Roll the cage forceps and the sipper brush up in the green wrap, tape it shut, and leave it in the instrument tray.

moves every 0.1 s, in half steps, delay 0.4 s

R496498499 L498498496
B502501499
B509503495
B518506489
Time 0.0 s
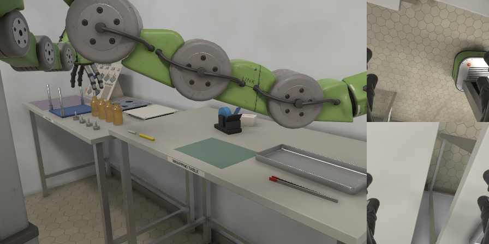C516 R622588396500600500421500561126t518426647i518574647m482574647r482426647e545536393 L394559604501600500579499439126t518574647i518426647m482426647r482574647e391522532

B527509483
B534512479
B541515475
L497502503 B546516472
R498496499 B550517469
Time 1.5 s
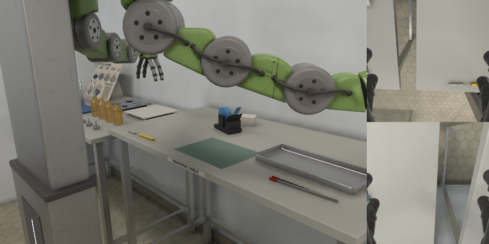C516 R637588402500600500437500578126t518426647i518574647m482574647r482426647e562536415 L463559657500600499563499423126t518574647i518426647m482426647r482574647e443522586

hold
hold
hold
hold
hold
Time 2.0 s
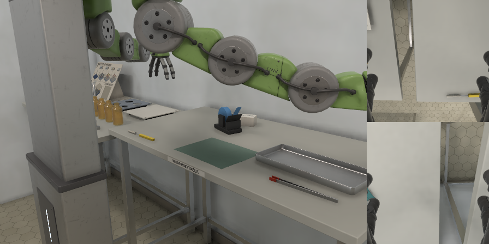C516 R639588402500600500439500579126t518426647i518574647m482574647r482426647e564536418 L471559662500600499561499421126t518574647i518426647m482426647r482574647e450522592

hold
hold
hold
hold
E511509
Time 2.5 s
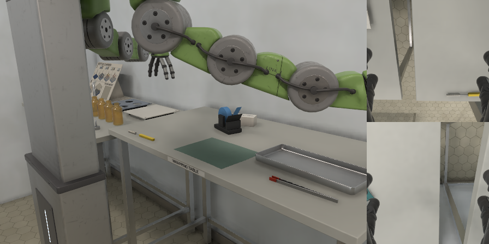C516 R639588402500600500439500579126t518426647i518574647m482574647r482426647e564535418 L471559661500600499561499421126t518574647i518426647m482426647r482574647e450522591

E530524
E545537
E542534
hold
hold
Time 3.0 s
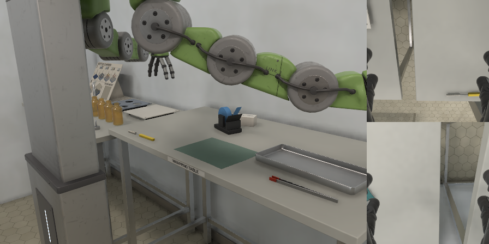C516 R639588402500600500439500579126t518426647i518574647m482574647r482426647e564536418 L471558661501600500561499421126t518574647i518426647m482426647r482574647e450522592

hold
hold
R497498500
hold
hold
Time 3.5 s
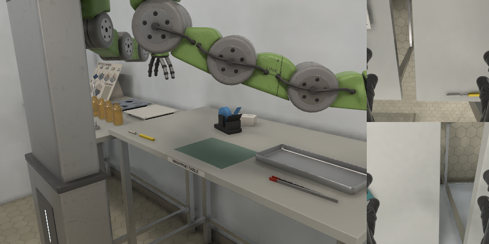C516 R639588402500600500439500579126t518426647i518574647m482574647r482426647e564535418 L471559661501600499561499421126t518574647i518426647m482426647r482574647e450522592

R497492500 L498492496
R496478499e502480501 L498478496e503480500
R496462499e502462501 L497462498e503462500
R496448499e502448501 L495448496e502450501
R496446499e503448502 L494446495e502448501
R496446499e503450502 L495446496e503450500
R496458499e502454501 L498460496e503458500
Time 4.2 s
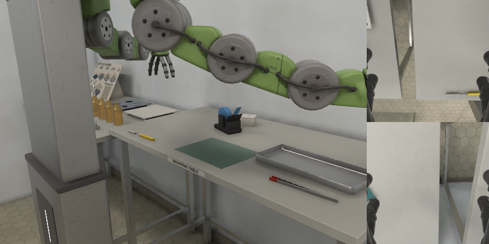C516 R639585402500600500439500579126t518426647i518574647m482574647r482426647e564534418 L471556661501600499561499421126t518574647i518426647m482426647r482574647e450521592

R497476500e500464503 L498476496e501472498
L498492496
hold
hold
hold
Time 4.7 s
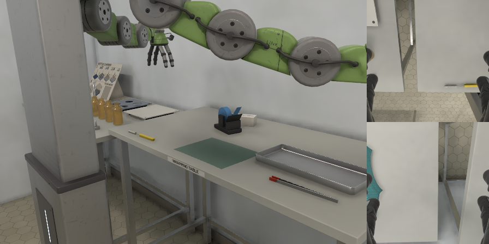C516 R639573402500600500439500579126t518426647i518574647m482574647r482426647e564522418 L471544661501600499561499421126t518574647i518426647m482426647r482574647e450509592

R496496499 L497498495500502500500t500499500i500501500m500501500r500499500
R489498504500494500500t500506500i500494500m500494500r500506500 L493502489500516500500t500494500i500506500m500506500r500494500
R483498509500490500500t500512500i500489500m500489500r500511500 L491506483500530500500t500488500i500512500m500512500r500488500
R479502514500488500500t500511500i500489500m500489500r500511500 L490508480500538500500t500489500i500512500m500512500r500488500
R480500512500488500500t500509499i500489499m500489499r500511499 L490510477500540500500t500491500i500511500m500511500r500489500
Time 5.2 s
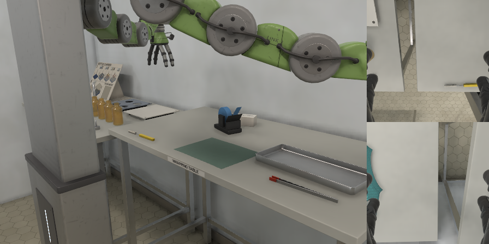C516 R639573402500600500439500579126t518426647i518574647m482574647r482426647e564520418 L471544661501600499561499421126t518574647i518426647m482426647r482574647e450507591

R480502512500488500500t500506500i500489500m500489500r500511500 L491510475500540500500t500494500i500511500m500511500r500489500
R481500511500488500500t500505500i500489500m500489500r500511500 L491510475498538499500t500495500i500511500m500511500r500489500
R480502512500488500500t500505500i500488500m500488500r500512500 L493510477498538499500t500495500i500511500m500511500r500489500
R483502512500486500500t500507500i500489500m500489500r500511500e495512506 L492510478499540502500t500493500i500511500m500511500r500489500e496496479
R482504514502486501500t500508500i500489500m500489500r500511500 L492510478499540502500t500492500i500511500m500511500r500489500
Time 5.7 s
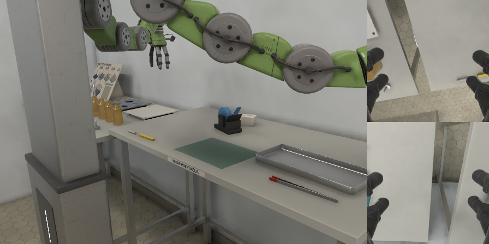C516 R635574405501600500431501573100t518441647i518557647m482557647r482443647e561527420 L470546656500600500534500406099t518559647i518443647m482443647r482557647e449512587

R480502515502488501500t500509500i500488500m500488500r500512500 L492510478500538500500t500491500i500512500m500512500r500488500
R479504514500488500500t500509500i500488500m500488500r500512500 L490514477500538500500t500491500i500512500m500512500r500488500
R482502514500488500500t500509500i500488500m500488500r500512500 L492512478500538500500t500491500i500512500m500512500r500488500
R480504512500488500500t500508500i500489500m500489500r500511500 L492512478497538500500t500492500i500511500m500511500r500489500
R479502514500488500500t500511500i500495500m500495500r500505500 L492512478497538500500t500489500i500506500m500506500r500494500
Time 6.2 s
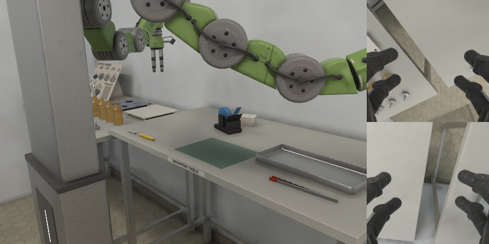C516 R631575409500600500424500565072t518452647i518540647m482540647r482460647e558532422 L468549651500600500499500400072t518548647i518460647m482460647r482540647e447513582

R479502514500486500500t500512500i500495500m500495500r500505500 L492512478500540500500t500488500i500504500m500504500r500496500
R482502514500486500500t500512500 L493510477500540500500t500492500
R480504512502486501500t500505498i500489497m500489497r500511497 L495510478500538500500t500495498i500511497m500511497r500489497
R480502512500488500500t500502500i500499500m500499500r500501500 L493512479500538500500t500497500i500501500m500501500r500499500
R482502514500488500500t500501500 L493514479500538500500t500496499i500504499m500504499r500496499
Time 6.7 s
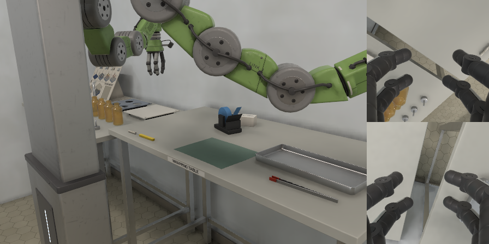C516 R627576412501600500417501556044t518468647i518527647m482527647r482473647e554537424 L466553646500600500465499406043t518532647i518473647m482473647r482527647e446516576

R482504514499488502500 L492512478497538500500t500498501i500496501m500496501r500504501
R480504512499488502500 L492512478497538500500
R479506514500486500500i500501500m500501500r500499500 L492512478500538500500
R480506512500486500500 L493514477500538500500
R480506512502486501500 L493514477500538500500
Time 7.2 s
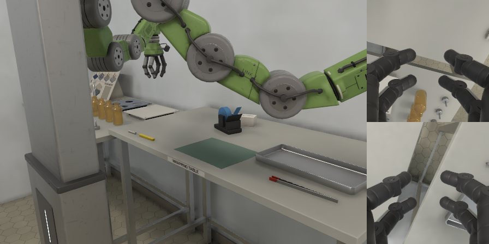C516 R623577416501600500412501547034t518474646i518524647m482524647r482476647e551540426 L465555641500600500438500421031t518526646i518478646m482478646r482522646e445519572

R480504512502488501500 L493514477500538500500
R479506514500488500500 L493514477500538500500
R480504515500486500500 L493514479499538502500
R479504514500486500500 L493514479499538502500
R480504512500488500500 L493514477498538499500
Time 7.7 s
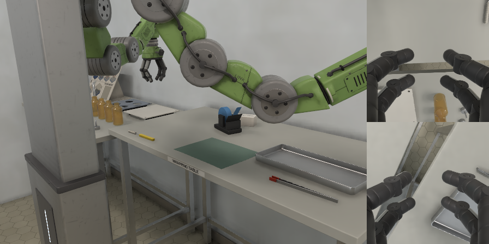C516 R619579419501600500407501536034t518475646i518525647m482525647r482475647e547543428 L464559636500600500415500447034t518525647i518476646m482476646r482524646e443521566

R479506514500488500500 L491514475498538499500
R482504514500486500500 L492514478500538500500
R480506515502486501500 L495514478500538500500
R482506514502486501500 L495516478500538500500
R480506512500488500500 L493514479499538502500
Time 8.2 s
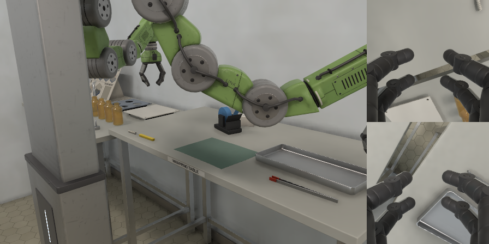C516 R614580423501600500403501525034t518475646i518525647m482525647r482475647e543546429 L462563630500600500402500478034t518525647i518475646m482475646r482525646e441523560

R480504512500488500500 L495514478499538502500
R479504514500486500500 L495514478500538500500
R479506514500486500500 L493516477500538500500
R479508514500486500500 L494516475500538500500
R480506515500488500500 L495516473500538500500
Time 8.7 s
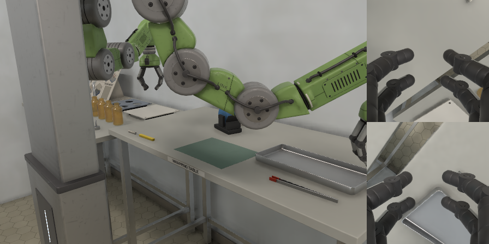C516 R610582426501600500401501513034t518475646i518525647m482525647r482475647e538547431 L461567625499600500401499512034t518525647i518475646m482475646r482525646e440525555

R479508514499488502500 L494516472500538500500
R482508514500486500500 L494516475500538500500e495520481
R480508515502486501500 L493516477498538499500
R480506515502486501500 L495516478497538500500
R479506514500486500500e492498504 L493516477499538502500e496518482
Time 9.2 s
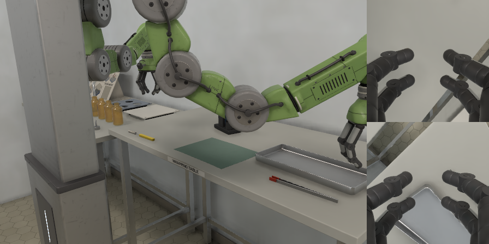C516 R605584430501600500400501502034t518475646i518525647m482525647r482475647e533549433 L460571619499600501411499545034t518525647i518475646m482475646r482525646e438527548

R479508514500486500500 L494518475500538500500
R479508514500488500500 L493518474500536500500
R479508514500488500500e492502504 L493516474500536500500e495516478
R480508512500486500500 L494516475500538500500
R479510514500486500500 L496518476500538500500
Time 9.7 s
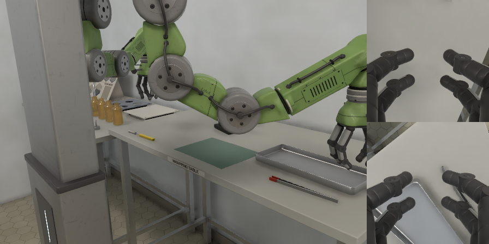C516 R600586434500600500401500489034t518475646i518525647m482525647r482475647e529551435 L459575614499600501431499572034t518525647i518475646m482475646r482525646e437531543

R480510515500486500500 L496518476500538500500
R480510515500486500500 L494520475500538500500
R479510514500486500500 L494518475500538500500
R477510513500486500500 L495518473500536500500
R477510513500486500500 L495518473500536500500
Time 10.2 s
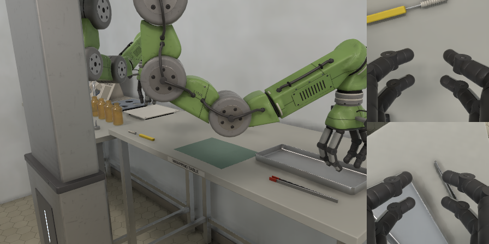C516 R595589438501600500403500477034t518475646i518525647m482525647r482475647e524553436 L458580607499600501459499591034t518525647i518475646m482475646r482525646e435535536

R479510514500486500500 L495520473498538499500
R479508517500488500500 L495520473498538499500
R479508517502488501500 L495520473500536500500
R478510515502486501500 L494520475500536500500
R479510514500486500500 L496518476500538500500
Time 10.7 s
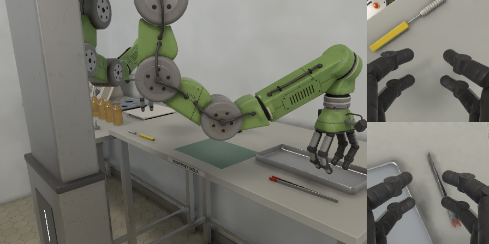C516 R591591442501600500406501465034t518475646i518525647m482525647r482475647e518555437 L457585601500600501491499600034t518525647i518475646m482475646r482525646e433537530

R479512514500486500500 L496518476500538500500
R479512514500486500500 L495518473500536500500
R478512515500486500500 L495520473500534500500
R478512515500486500500 L498516480500526500500
R500500500500500500500 L498502499500500500500
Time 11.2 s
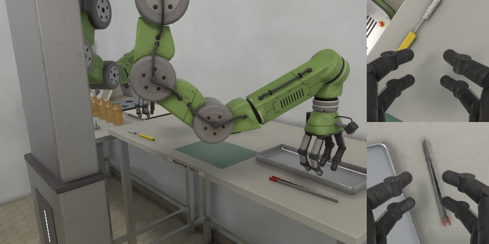C516 R585595447500600500412500453034t518475646i518525647m482525647r482475647e513557438 L457591594500600501528499596034t518525647i518475646m482475646r482525646e431538522

hold
hold
L498500496
R497498498
L498500499
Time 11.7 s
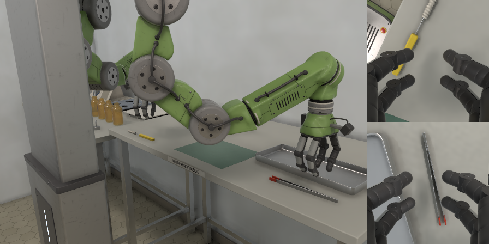C516 R584595448501600500413500450034t518475646i518525647m482525647r482475647e512558438 L457591594501600502535498594034t518525647i518475646m482475646r482525646e430539521

hold
hold
hold
hold
hold
hold
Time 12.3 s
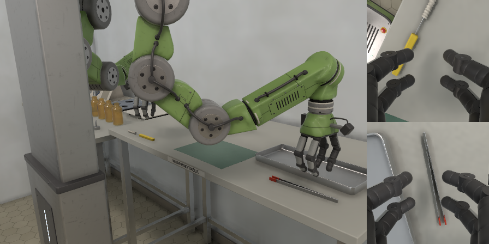C516 R584595448501600500413500450034t518475646i518525647m482525647r482475647e511558438 L457591594501600502534498594034t518525647i518475646m482475646r482525646e430539521

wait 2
L500500500
L506500502
L512498507
L515498510e508510516
L517498511
L518498509
L518498509
L517498508
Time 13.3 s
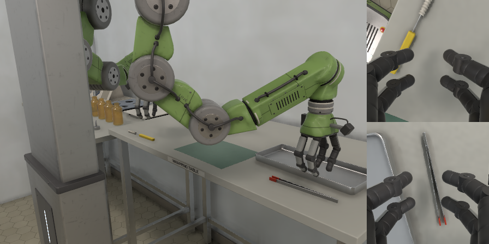C516 R584595448501600500413501450034t518475646i518525647m482525647r482475647e511558438 L459591595501600502534498594034t518525647i518475646m482475646r482525646e431539522

L514498508
L509500505
hold
hold
hold
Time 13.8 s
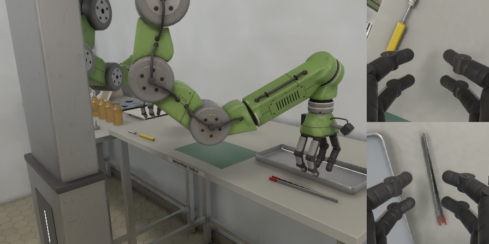C516 R584595448501600500413500450034t518475646i518525647m482525647r482475647e512558438 L464591597500600502534498594034t518525647i518475646m482475646r482525646e433540526

hold
Le502516507
Le502516507
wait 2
L495504496500504500500
L491512493500512500500
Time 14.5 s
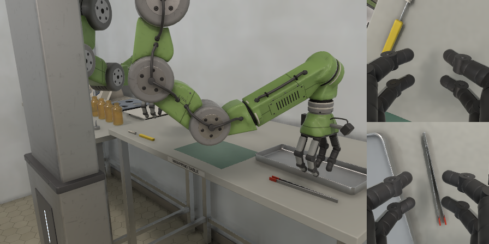C516 R584595448501600500413500450034t518475646i518525647m482525647r482475647e512558438 L464591598501600502534498594034t518525647i518475646m482475646r482525646e434541527

L486522486499520502500
L482528478499528502500
L479532471499532502500
L476532466500534500500
L474528462500536500500
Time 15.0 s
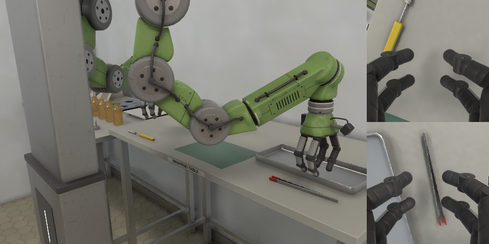C516 R584595448501600500413500450034t518475646i518525647m482525647r482475647e512558438 L464592597501600502538498593034t518525647i518475646m482475646r482525646e433542527

L477524461500534500500
L479518465500528500500
L498500499500500500500
hold
R500500500
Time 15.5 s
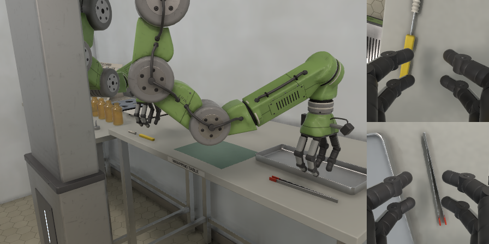C516 R584595448501600500413500450034t518475646i518525647m482525647r482475647e512558438 L459600590500600501562499579034t518525647i518475646m482475646r482525646e430544519

hold
hold
L498498499
hold
hold
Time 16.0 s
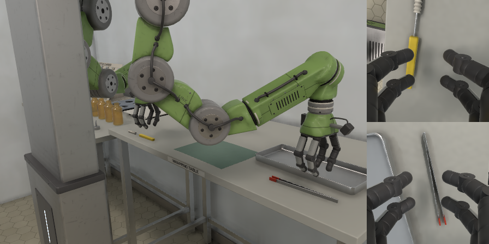C516 R584595448501600500413500450034t518475646i518525647m482525647r482475647e512558438 L458600590500600501565499576034t518525647i518475646m482475646r482525646e429544518

L506498505500502500500
L515496510500504500500
L520498513501504498500e509508517
L519500512501504498500
L519500512500506500500
L519498512500506500500
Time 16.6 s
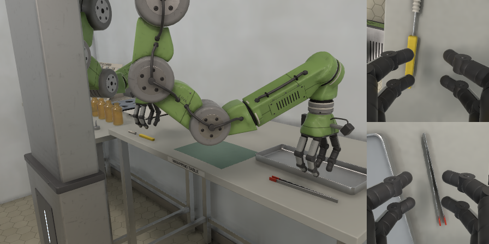C516 R584595447501600500413500451034t518475646i518525647m482525647r482475647e512558438 L460600590500600501566499575034t518525647i518475646m482475646r482525646e430544519

L520500510500504500500
L520498510500504500500
L512498507
hold
hold
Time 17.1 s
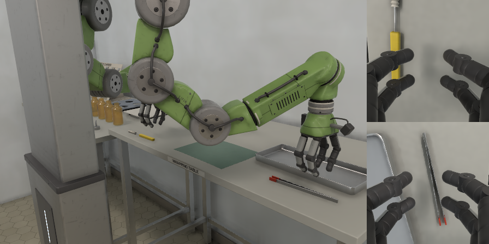C516 R584595448500600500413500451034t518475646i518525647m482525647r482475647e512558438 L465600593500600501569499573034t518525647i518475646m482475646r482525646e432545523

L497500498501500498500
hold
hold
hold
hold
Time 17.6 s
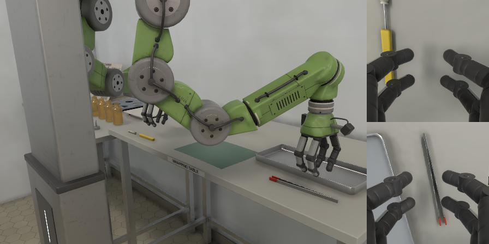C516 R584595448500600500413500451034t518475646i518525647m482525647r482475647e512558438 L467600595500600501570499572034t518525647i518475646m482475646r482525646e433545525

hold
L497498500
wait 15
B497500500
B486500500
B470500500
B459500500
B457500500
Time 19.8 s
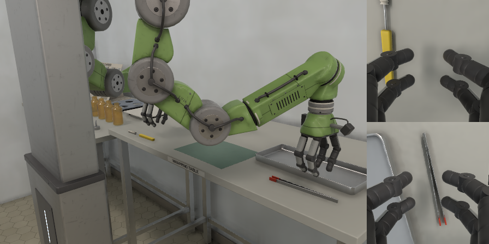C516 R584595448500600500413500451034t518475646i518525647m482525647r482475647e512558438 L467600595500600501570499572034t518525647i518475646m482475646r482525646e433545525

L489494491 B467500500
B483500500
hold
hold
hold
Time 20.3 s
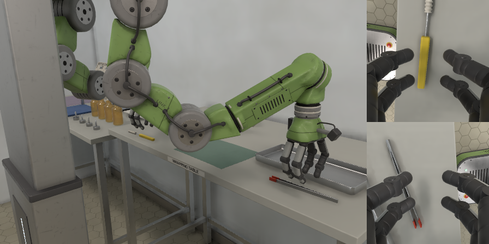C516 R570595437501600500413501451034t518475646i518525647m482525647r482475647e500558429 L453600584501600502570498572034t518525647i518475646m482475646r482525646e421545515

hold
hold
hold
hold
hold
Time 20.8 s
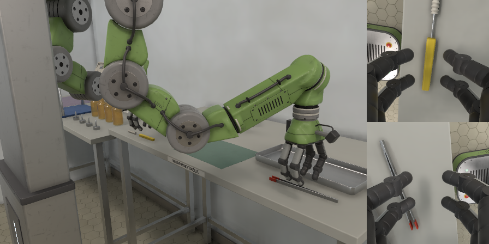C516 R571596438500600499413499450034t518475646i518525647m482525647r482475647e498558427 L454601585500600501570499572034t518525647i518475646m482475646r482525646e419545514

hold
hold
R508506522500492500500e505490507 L506508502500504500500e502492504
R513512541500486500500 L510514500500508500500
R516516551500484500500 L512518501498508499500
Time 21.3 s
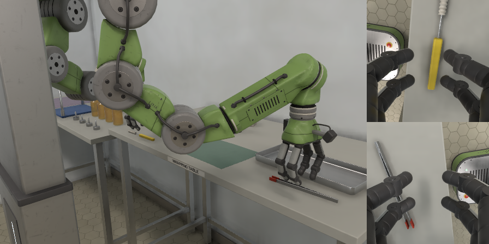C516 R569595436501600500413501451034t518475646i518525647m482525647r482475647e497558427 L452600583501600502570498572034t518525647i518475646m482475646r482525646e418545513

R519520550500484500500 L512520501498508499500
R521518545501486498500 L510516503500506500500
R517518539501488498500 L507514501500504500500
R511518529501492498500 L503510500
R505520519 L497510498
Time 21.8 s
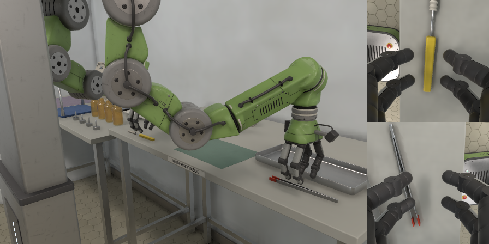C516 R573598444500600499418499443034t518475646i518525647m482525647r482475647e500557429 L454603584501600500573499569034t518525647i518475646m482475646r482525646e419544515

R501520511501498498500 L496508499
R503522510 L496508499
R501524506500498500500 L498508499
R500522503
R499512502 L500502500
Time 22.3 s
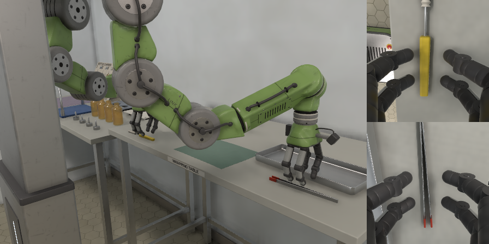C516 R577604453500600500423500437034t518475646i518525647m482525647r482475647e504559432 L456607584500600500575500567034t518525647i518475646m482475646r482525646e420546516

hold
hold
hold
hold
hold
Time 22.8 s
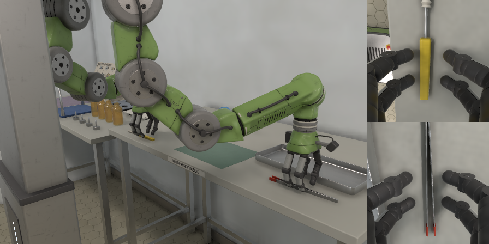C516 R577609454500600499423499436034t518475646i518525647m482525647r482475647e504560433 L456609584500600500575500567034t518525647i518475646m482475646r482525646e420546516

R497498498 L500498497
hold
hold
hold
R498500499 L497500498
R498502499 L496502499
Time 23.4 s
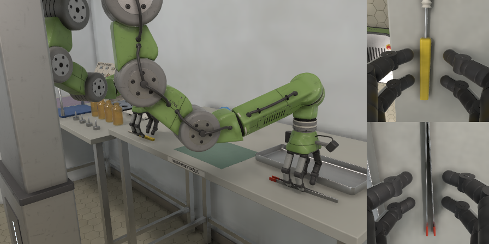C516 R577609454500600500423500436034t518475646i518525647m482525647r482475647e504560433 L456608584500600500575500567034t518525647i518475646m482475646r482525646e420546516

R498504499 L497504500
R498504499 L498504499
R498504499 L498504499
L498504499
R498502499 L498504499
R499504502 L498504499
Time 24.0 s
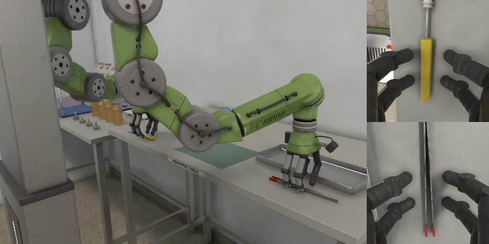C516 R577609454500600499423500436034t518475646i518525647m482525647r482475647e504560432 L456609584500600500575500567034t518525647i518475646m482475646r482525646e420547515

R499504502 L498504499
R498504499 L498504499
R497504498 L498504499
R497504498 L498504499
R498498499 L498498499r500501500
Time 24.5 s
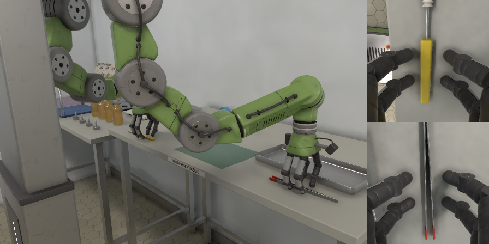C516 R577610454500600500423500436034t518475646i518525647m482525647r482475647e504560432 L456610584500600500575500567034t518525647i518475646m482475646r482525646e420547515

R498498499
hold
hold
hold
hold
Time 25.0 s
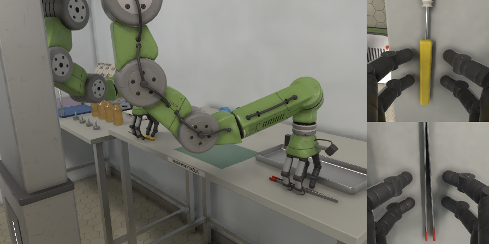C516 R577611454500600500423500436034t518475646i518525647m482525647r482475647e504561432 L456611584500600500575499567034t518525647i518475646m482475646r482525646e420547515

Rt500502500i500498500m500498500r500502500 L494498495t500497500i500502500m500502500r500498500
R497500498t500504500i500495500m500495500r500505500 L492498494t500494500i500505500m500505500r500495500
Rt500504500i500495500
Rt500504500i500495500m500495500r500505500 Lt500494500i500505500m500505500r500495500
Rt500504500i500495500m500495500r500505500 Lt500494500i500505500m500505500r500495500
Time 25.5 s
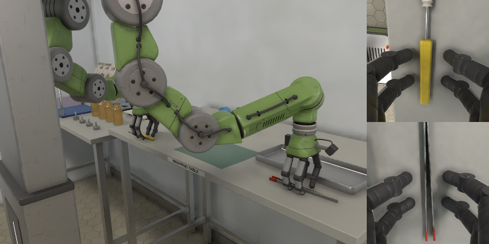C516 R577611454500600500423500436034t518475646i518525647m482525647r482475647e504561432 L456611584500600500575500567033t518525647i518475646m482475646r482525646e420547515

Rt500504500i500495500m500495500r500505500 Lt500494500i500505500m500505500r500495500
Rt500504500i500495500m500495500r500505500 Lt500494500i500505500m500505500r500495500
Rt500504500i500495500m500495500r500505500 Lt500494500i500505500m500505500r500495500
Rt500504500i500495500m500495500r500505500 Lt500499499i500502500m500505500r500495500
Rt500504500i500495500m500495500r500505500 Lt500500499i500500499m500500499r500495500
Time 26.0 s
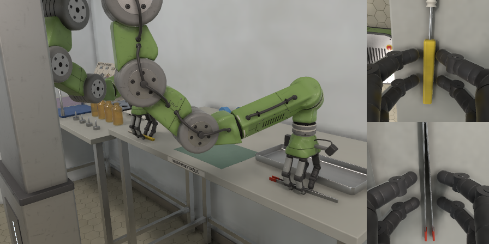C516 R576611453500600500423500436021t518481646i518518647m482518647r482482647e503561432 L455610583500600500575500567017t518516647i518482647m482482647r482518646e420547515

Rt500504500i500495500m500499500r500501500 Lt500495498i500505498m500504498r500497498
Rt500504501i500499500 Lt500490497i500511496m500510496r500491496
Rt500502499i500495498m500494498r500506498 Lt500486495i500517493m500517493r500486493
Rt500506497i500488495m500487495r500513495 Li500519492m500518492r500485493
Rt500510494i500482491m500481491r500518492 Lm500517493
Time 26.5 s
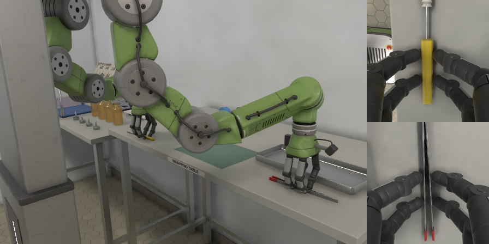C516 R576611453500600500423500436009t518487646i518512647m482513647r482487647e503561432 L455610583500600500575500567013t518513647i518484647m482485647r482513647e420547515

Ri500483492m500482492r500518492
hold
Ri500485493 L497500500
R498490499 L497494500
R498478499 L500486500
R500466500 L500478500
